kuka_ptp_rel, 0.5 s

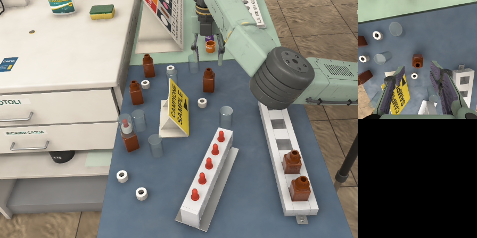R joints -30 112 75 101 65 100 24, 648 -195 129, 0 0 -100, -99 17 0, 60. Torso joints 618. Base. Camera 697 639 715, 5 -70 -71, -100 1 -8

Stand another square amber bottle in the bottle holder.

PTP_REL {A1 -0.58, A2 -3.60, A3 3.88, A4 4.12, A5 4.10, A6 -3.99, A7 -0.10}
GRIP(49.9)
